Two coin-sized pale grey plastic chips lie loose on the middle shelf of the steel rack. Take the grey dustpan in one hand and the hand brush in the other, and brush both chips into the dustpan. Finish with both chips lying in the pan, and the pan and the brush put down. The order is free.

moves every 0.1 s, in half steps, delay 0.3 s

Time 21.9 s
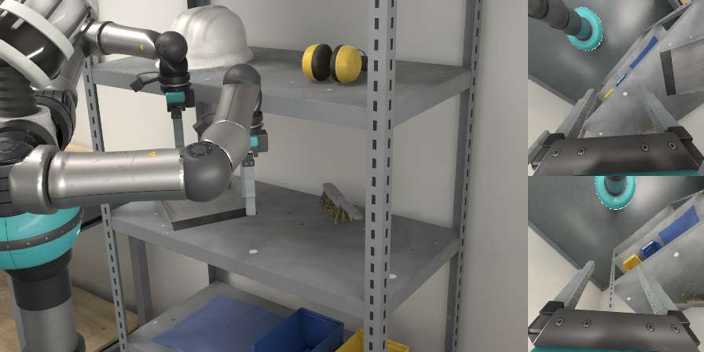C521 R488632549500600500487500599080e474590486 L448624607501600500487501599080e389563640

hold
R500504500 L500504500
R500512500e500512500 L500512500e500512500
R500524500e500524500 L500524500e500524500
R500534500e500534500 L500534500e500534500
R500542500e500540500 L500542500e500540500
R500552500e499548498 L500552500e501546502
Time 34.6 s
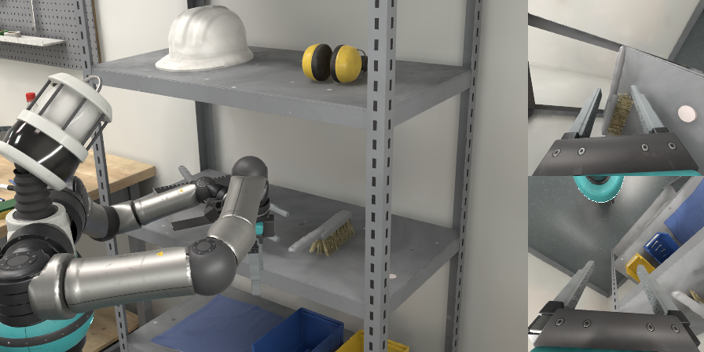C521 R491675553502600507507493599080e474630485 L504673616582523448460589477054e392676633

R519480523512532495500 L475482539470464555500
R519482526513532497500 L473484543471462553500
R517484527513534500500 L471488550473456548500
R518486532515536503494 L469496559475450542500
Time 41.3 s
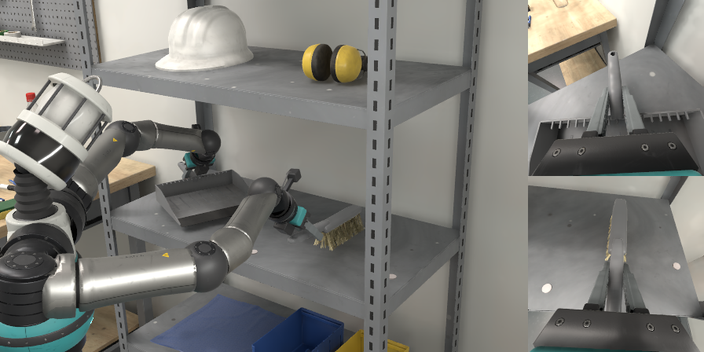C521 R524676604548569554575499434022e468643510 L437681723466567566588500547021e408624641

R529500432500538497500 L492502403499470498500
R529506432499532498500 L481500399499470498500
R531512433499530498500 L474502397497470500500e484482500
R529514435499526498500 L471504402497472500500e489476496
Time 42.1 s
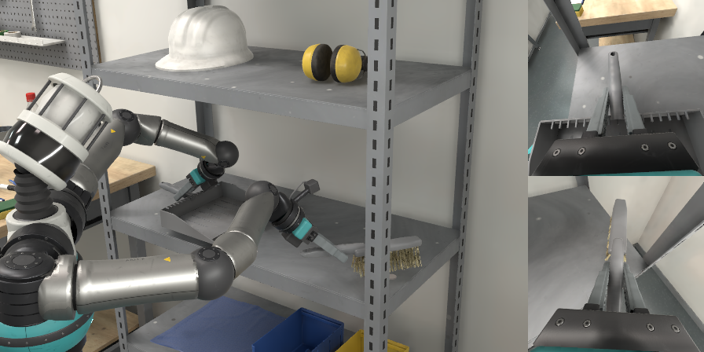C521 R537676574570569518527497404022e471642501 L433681682440567545560499580021e409616639

R502500496 L497522490500496500500
R500498497 L499514496499498498500
hold
L498502501
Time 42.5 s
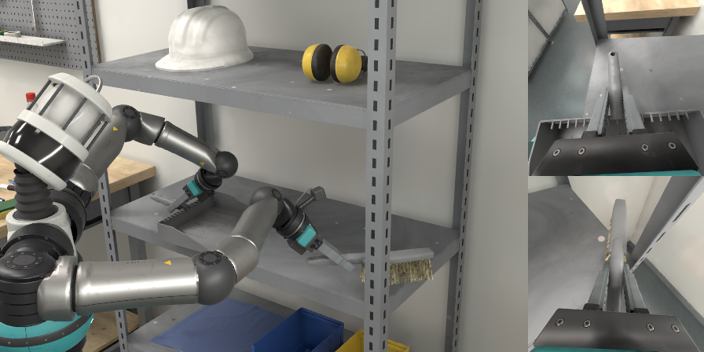C521 R540678569572568512520497402022e472643499 L430685673436565540553500585021e411613638

hold
hold
R500504500
R500512500
R500520500502502499500
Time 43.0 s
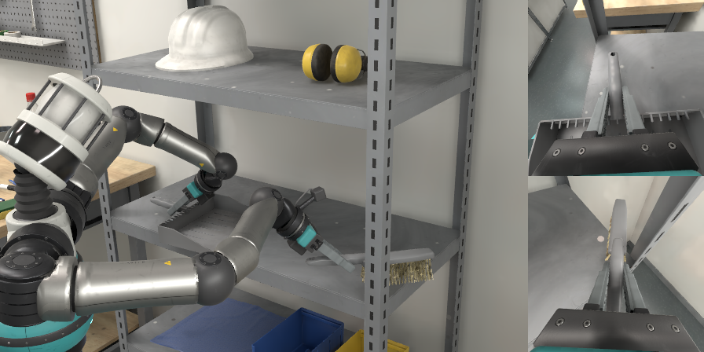C521 R540678568572568512520497402022e472643499 L430687672437567539552500585021e411614638

R500524500
R498520501500500500500
R500514503
R499506511500498500500
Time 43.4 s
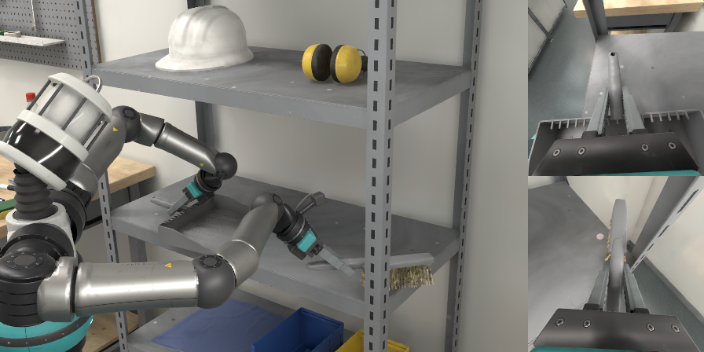C521 R540681568572568512519497402022e472644499 L430687672437567539552500585021e411614638

R495502519500494500500
R493502524500486500500
R493502524500476500500
R496502514500464500500
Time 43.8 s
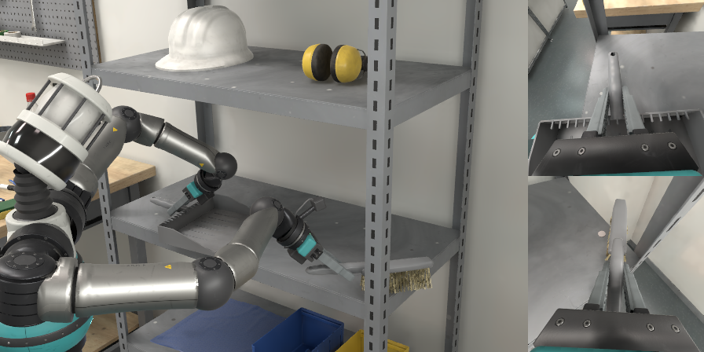C521 R539684570572568513520497402022e471646500 L430687672436567539552500585021e411614638

R498502504498456501500
R498502501500454503500
R494502505498454504500 L500500500
R486502511497454503500
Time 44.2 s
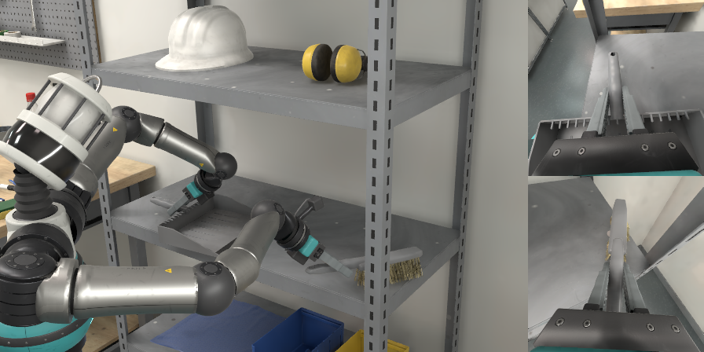C521 R538684574568568528541496409022e472647497 L430687672437567539552500585021e411614638

R476504518497454503500
R458506527497454503500
R440506537497458503500
R422506544495466504500
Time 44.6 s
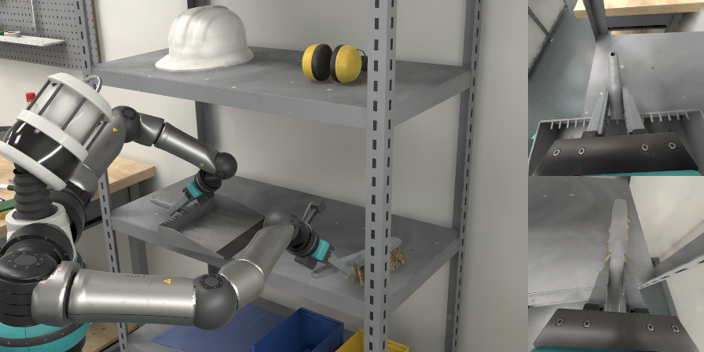C521 R536684576554568550570496429022e473647487 L430687672437567539552500585021e411614638

R412506547494474502500
R403506549494482502500
R400506546495490504500e500494518
R401508543
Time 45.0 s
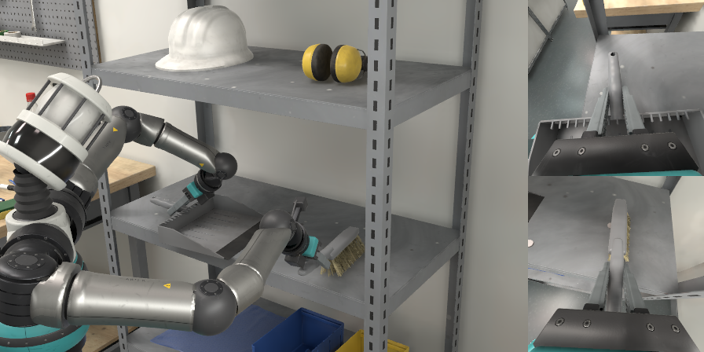C521 R523684584538568563587496452022e473648485 L430687672436567539552500585021e411614638

R403508543
R403508543495504504500
R403506543495506504500
R406506544497506505500
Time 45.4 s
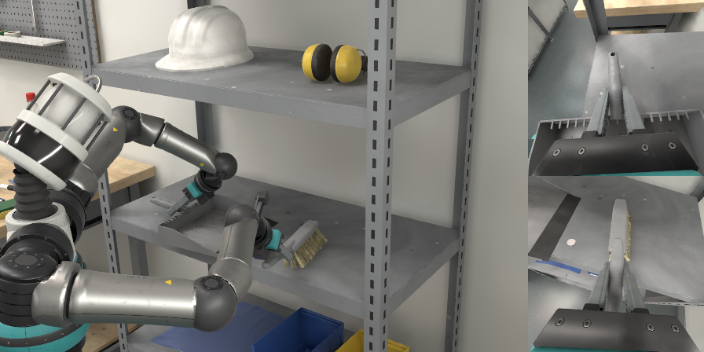C521 R502684594534568565590496457022e472649488 L430687672436567539552500586021e411614638

R411506543496506508500
R410506545497504513500
R407504548500500516500
R409502547502498522500
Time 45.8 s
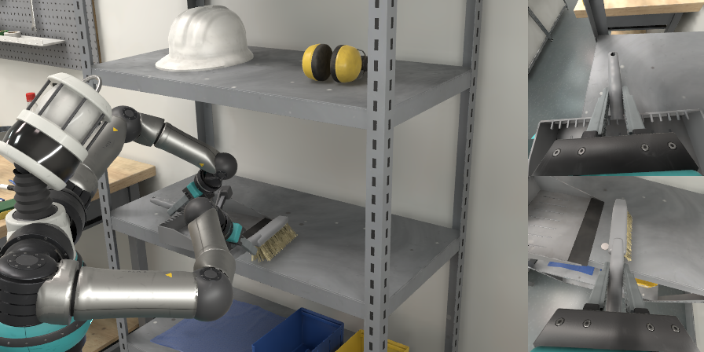C521 R482684604536569563588497453022e471650498 L430687672436567539552500585021e411614638

R416500543502500524500
R431502533502498522500
R455504521500496516500
R482498507
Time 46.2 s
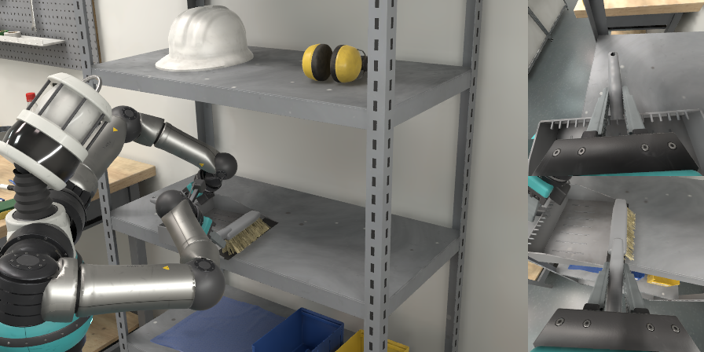C521 R465683613531569565588506452022e466652510 L430687672436567539552500585021e411614638

R509486495
R533476480492500499500
R557470471492502491500
R579476466494502484500
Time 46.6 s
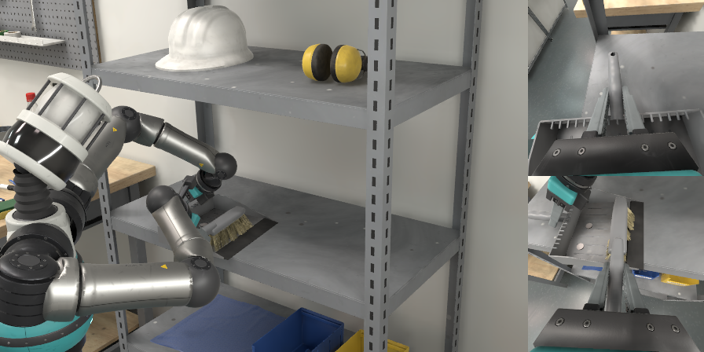C521 R456682618523570567587516453022e464654515 L430687672437567539552500585021e411614638

R587488467495502481500
R587498486497506484500
R576502505500508487500
R558504514504508492500
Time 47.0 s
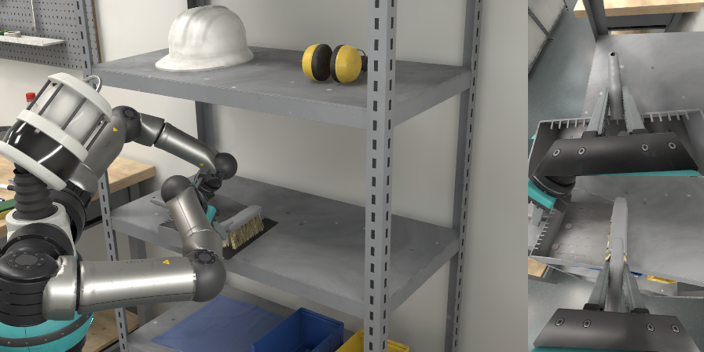C521 R469677611528573562588507452022e467648511 L430687672436567539552500585021e411614638

R536500515505506496500
R516500510503504497500
hold
hold
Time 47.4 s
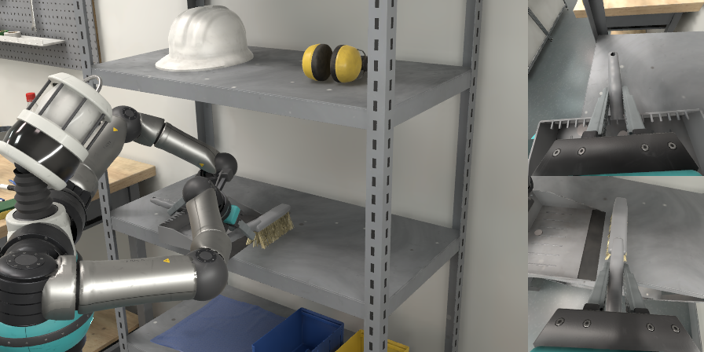C521 R484678612537571560585500448022e468647509 L430687672437567539552500585021e411614638

hold
R500504500
R500510500
R500520500
R500524500
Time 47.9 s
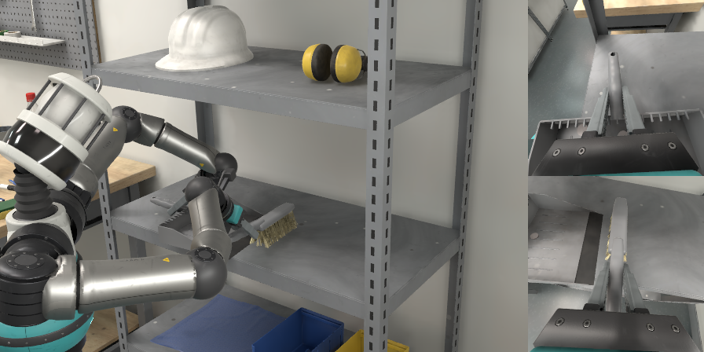C521 R485678613538570560585500447022e467647510 L430687672437567539552500585021e411614638

R500520500
R500512500
R500506500
R499504498
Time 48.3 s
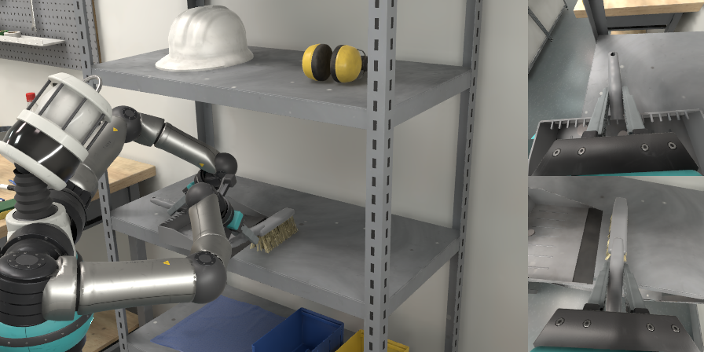C521 R485682613538570560585500447022e467649510 L430687672437567539552500585021e411614638

hold
hold
R500502500497500503532 L498500501503500503532
hold
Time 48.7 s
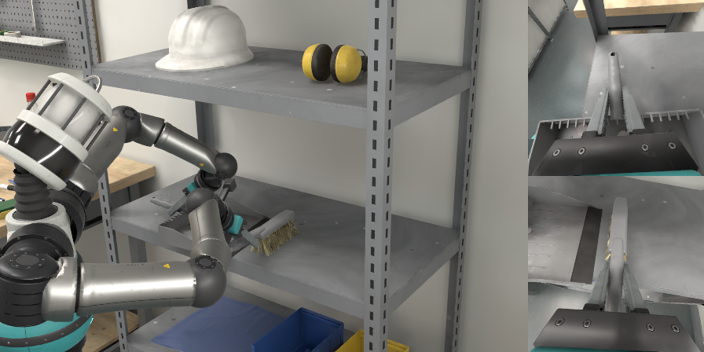C521 R485684613539569561585500447022e467650510 L430687672436567539552500585021e411614638

hold
hold
hold
hold
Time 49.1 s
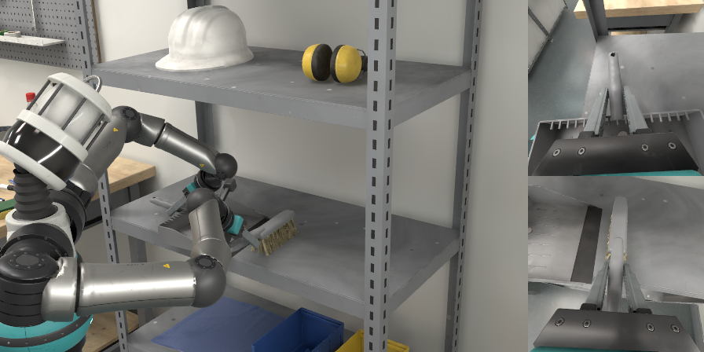C521 R485684613538570560585500447031e467650510 L430687673436566539552500585031e411614638

R500498500 L502498499
R497488497 L503490497499500498500
R495474491 L505480496496500495500
R490454482 L508462494495500491500e483472496
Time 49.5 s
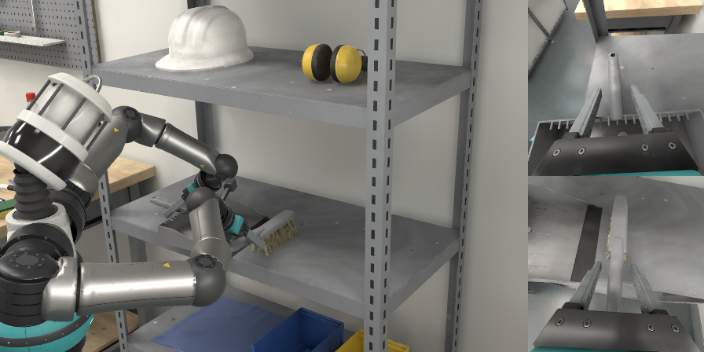C521 R485684613538570560585500447054e467650510 L430687673436566539552500585053e412614638

R484438477 L511448491495500488500e480460491
R479434468 L513446487502502483500e473456489
R474440465e514464476 L512452483506502479500e466456487
R468450461 L511462478512500477500e463462489
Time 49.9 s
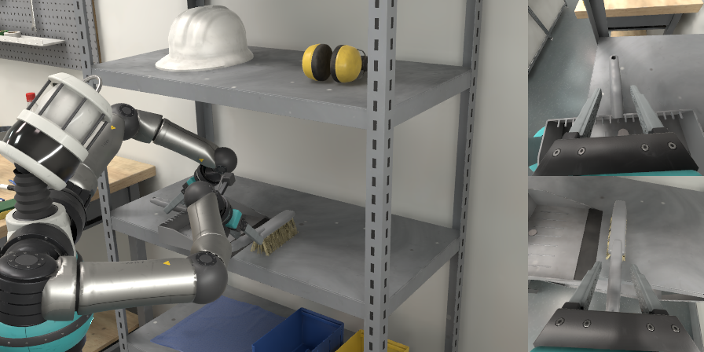C521 R484678611538570560585500447054e468647509 L431682672438569538552500585053e409611637

R467460460 L509470477518500478500
R475474466 L508480481516500482500
R483484480 L505488488511500488500
R494492492
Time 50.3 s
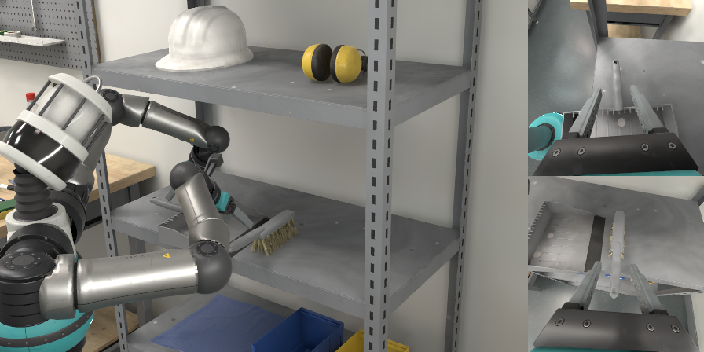C521 R479666604538570560585500447054e471640504 L434672669448575541552491585053e402601635

R499498498
L500500500500500500500
hold
hold
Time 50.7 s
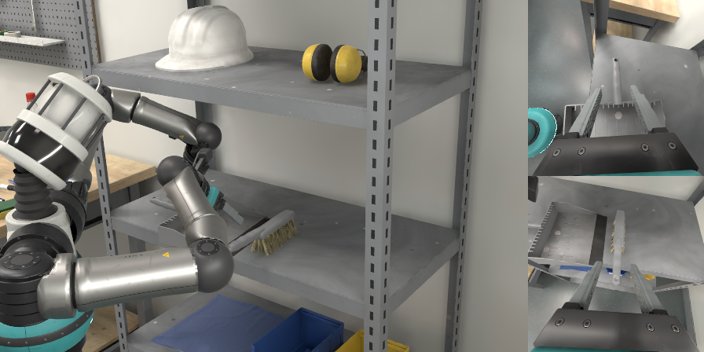C521 R474661598538570560585500447054e471638501 L435669665457576549550476583053e398599634

hold
hold
hold
hold
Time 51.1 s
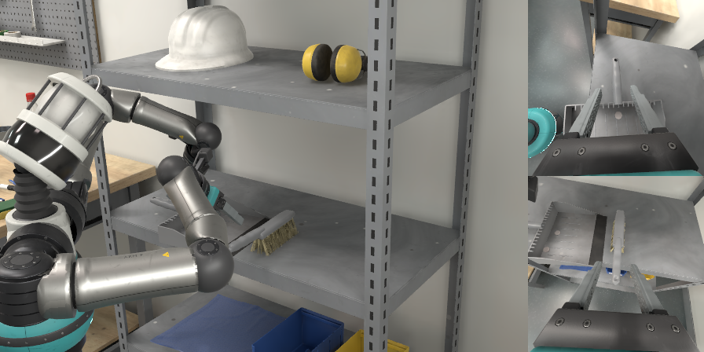C521 R474661598538570560584500447054e471638501 L435668665457576549550476583053e398599634

hold
hold
hold
hold
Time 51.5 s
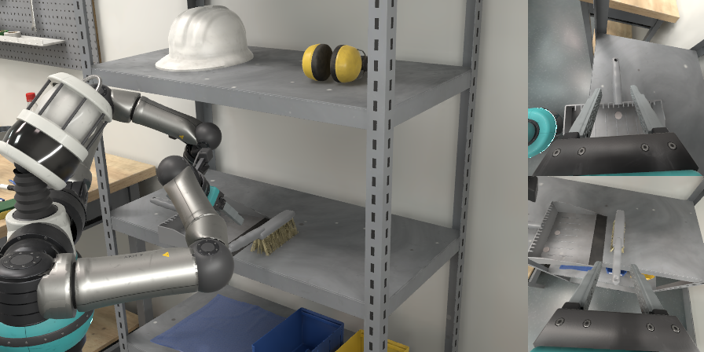C521 R474661598538571560585500447054e471638501 L435669665457576549550476583053e398599634

hold
hold
hold
hold
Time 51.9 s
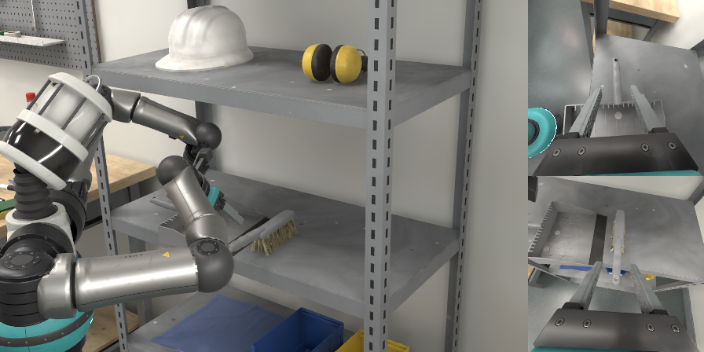C521 R474661598538571560585500447054e471638501 L435669665457576549550476583053e398599634

done
